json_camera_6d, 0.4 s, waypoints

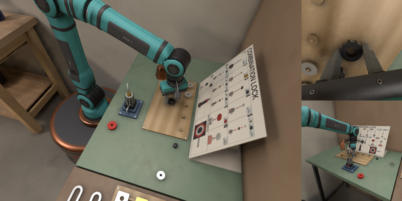R 97 0 814, -1 63 78, -96 20 -17, 40. Camera 655, 0 -63 -78
{"arm": {"position": [0.097, 0.000, 0.814], "rotation": [0.267, 0.750, -0.605, -0.964, 0.204, -0.172], "gripper": 0.040}}

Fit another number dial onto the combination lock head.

{"arm": {"position": [0.097, 0.000, 0.814], "rotation": [0.262, 0.748, -0.610, -0.965, 0.204, -0.165], "gripper": 0.032}}
